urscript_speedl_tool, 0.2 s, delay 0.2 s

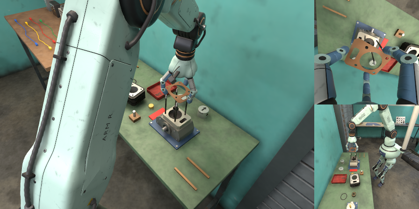R 86 482 570, -1 100 4, -53 -4 85, 90, tips 0 -55 147, 45 26 146, -45 26 147. Base. Camera 712, 0 70 72, 100 0 0

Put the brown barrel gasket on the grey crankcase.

speedl(in_tool([0.002, 0.001, 0.032, 0.04, -0.02, -0.07]), a=5)
rq_move(120)
set_thumb([0.000, 0.000, 0.000])
set_index([0.000, 0.000, 0.000])
set_middle([0.000, 0.000, 0.000])
set_base([0.000, 0.000, 0.00])
